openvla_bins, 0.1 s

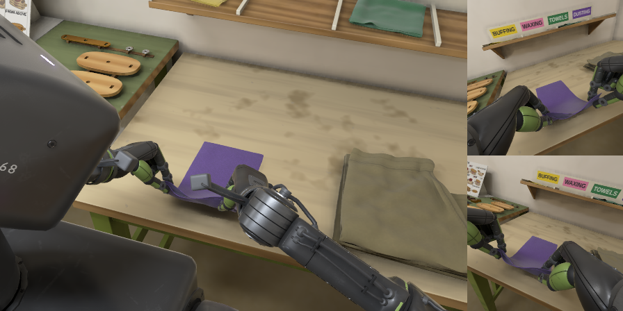R -17 86 777, -41 46 79, 26 -77 58, 0, tips 14 38 125, 16 53 126, 6 45 62, -10 43 56, -22 42 51. L -131 56 801, 43 64 64, -29 77 -57, 0, tips 15 -40 126, 17 -54 126, 6 -45 63, -11 -43 56, -22 -42 51. Base. Camera 696, 3 -73 -68

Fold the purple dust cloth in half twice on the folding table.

129 124 126 117 126 131 1 128 128 128 128 128 128 128 128 128 128 128 128 128 128 128 129 123 126 116 124 130 0 128 128 128 128 128 128 128 128 128 128 128 128 128 128 128 128 128 128
